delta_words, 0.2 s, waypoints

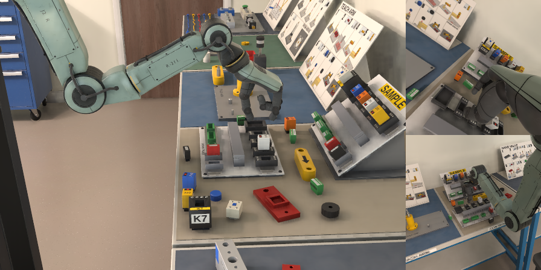R 143 515 1226, -1 100 8, 100 1 4, 23, tips 19 27 148, 19 86 150, 8 51 87, -13 48 79. Base. Camera 595, -1 42 91, 100 3 0

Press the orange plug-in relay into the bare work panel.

R right 79 down 21 away 67 tipnear 2 ccw 2t500500500i500499499m500501502r500500500 B500500500
